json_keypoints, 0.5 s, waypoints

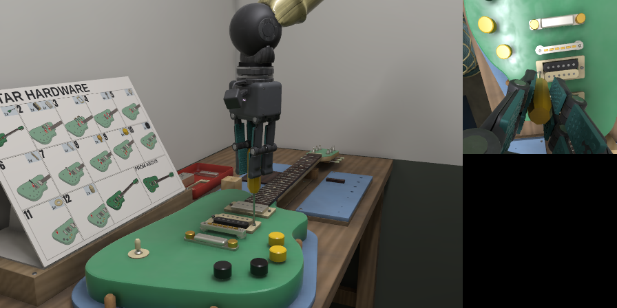R 684 -172 169, 0 0 -100, 87 -50 0, 20. Base. Camera 469 568 379, 32 -92 -24, -94 -33 0
{"arm": {"points": [683.8, -172.1, 288.8, 666.5, -162.2, 168.8, 701.1, -182.1, 168.8]}, "base": [0.0, 0.0, 0.000]}

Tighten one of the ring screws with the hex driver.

{"arm": {"points": [681.7, -172.9, 292.3, 672.9, -177.0, 172.3, 691.1, -168.6, 172.3]}}
